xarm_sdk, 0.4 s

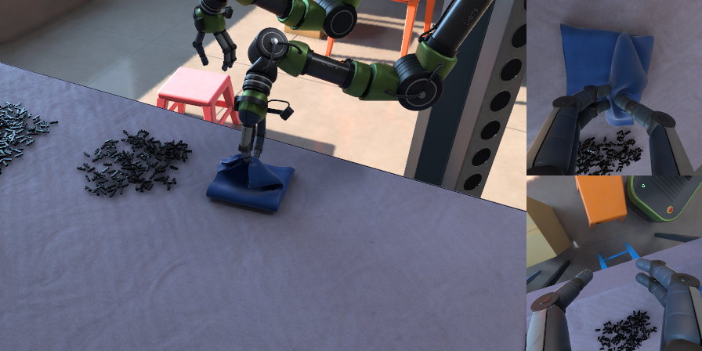R 561 -236 852, -9 13 -99, -56 81 16, 60, tips 0 -39 146, 12 38 146, -12 38 147. L 602 163 821, 13 16 -98, 60 77 21, 3, tips 0 9 143, 12 -12 146, -12 -11 145. Camera 927 1075 1536, -29 -73 -62, -94 35 3
right.set_servo_cartesian([560.8, -236.2, 851.6, 170.9, -0.1, -145.1])
right.set_gripper_position(404)
right.move_thumb(0.0, -39.2, 145.8)
right.move_index(11.5, 37.8, 146.4)
right.move_middle(-11.5, 38.0, 146.5)
left.set_servo_cartesian([602.1, 162.6, 820.6, 168.0, 0.0, 142.0])
left.set_gripper_position(20)
left.move_thumb(0.0, 8.7, 142.5)
left.move_index(11.5, -11.9, 145.6)
left.move_middle(-11.5, -10.8, 144.9)

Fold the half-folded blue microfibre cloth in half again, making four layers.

right.set_servo_cartesian([560.6, -236.2, 851.7, 170.8, -0.2, -145.1])
right.set_gripper_position(407)
right.move_thumb(0.0, -39.7, 145.8)
right.move_index(11.5, 37.7, 146.5)
right.move_middle(-11.5, 38.4, 146.5)
left.set_servo_cartesian([591.9, 149.8, 807.0, 164.4, 0.1, 142.0])
left.set_gripper_position(0)
left.move_thumb(0.0, -3.4, 136.5)
left.move_index(11.5, 0.0, 140.7)
left.move_middle(-11.5, 0.0, 140.3)
